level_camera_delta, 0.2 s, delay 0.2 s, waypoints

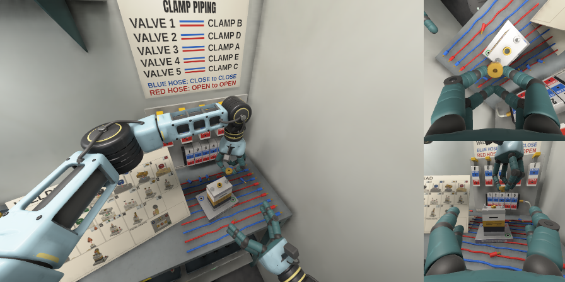R 112 460 204, -51 -7 86, 86 0 51, 112, tips 19 -66 131, 19 66 131, -19 66 131, -19 -66 131. L 68 411 365, 1 100 -3, -95 2 32, 19, tips 19 19 130, 19 -17 130, -19 -6 127, -19 6 127. Base. Camera 1471, 0 62 78, 100 0 0

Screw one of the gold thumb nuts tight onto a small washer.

R501500500501499499500t500500500i500500500m500500500r500500500 L498510504500500500486t500487495i500522490m500508496r500491495 B500499500
